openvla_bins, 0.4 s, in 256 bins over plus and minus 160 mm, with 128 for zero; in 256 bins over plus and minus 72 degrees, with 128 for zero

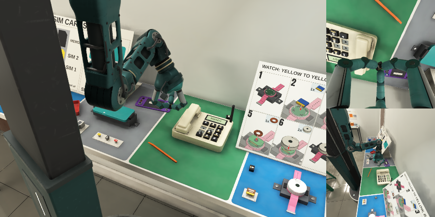R 25 -6 1050, 5 74 67, -76 -40 51, 14, tips 0 -17 137, 10 6 135, -15 9 136. Base. Camera 734, 0 -79 -61

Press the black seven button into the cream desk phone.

143 132 122 158 185 163 1 128 128 128 129 128 129 128 127 128 128 128 128
